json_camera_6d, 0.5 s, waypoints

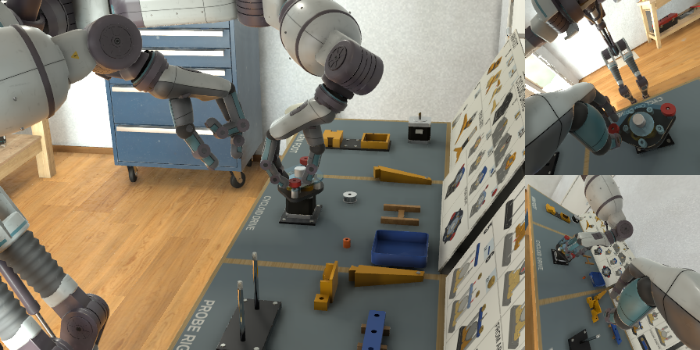R -64 -36 1257, 33 92 23, 85 -39 36, 11, tips 22 36 153, 23 81 155, 9 54 92. L 64 2 1539, 5 92 39, 100 -2 -7, 24, tips 22 -35 153, 34 -80 154, 9 -79 154. Base. Camera 691, -4 -93 -37
{"right": {"position": [-0.064, -0.036, 1.257], "rotation": [-0.420, -0.073, 0.905, 0.845, -0.395, 0.360], "gripper": 0.011, "thumb": [0.022, 0.036, 0.153], "index": [0.023, 0.081, 0.155], "middle": [0.009, 0.054, 0.092]}, "left": {"position": [0.064, 0.002, 1.539], "rotation": [0.056, -0.388, 0.920, 0.997, -0.023, -0.071], "gripper": 0.024, "thumb": [0.022, -0.035, 0.153], "index": [0.034, -0.080, 0.154], "middle": [0.009, -0.079, 0.154]}, "base": [0.000, 0.000, 0.000]}

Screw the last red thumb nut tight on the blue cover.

{"right": {"position": [-0.064, -0.036, 1.257], "rotation": [-0.419, -0.072, 0.905, 0.846, -0.394, 0.360], "gripper": 0.012, "thumb": [0.022, 0.035, 0.153], "index": [0.023, 0.080, 0.155], "middle": [0.008, 0.054, 0.093]}, "left": {"position": [0.063, 0.001, 1.539], "rotation": [-0.831, -0.184, 0.526, 0.556, -0.332, 0.762], "gripper": 0.026, "thumb": [0.021, -0.035, 0.153], "index": [0.034, -0.081, 0.154], "middle": [0.009, -0.081, 0.154]}, "base": [0.000, 0.000, 0.000]}
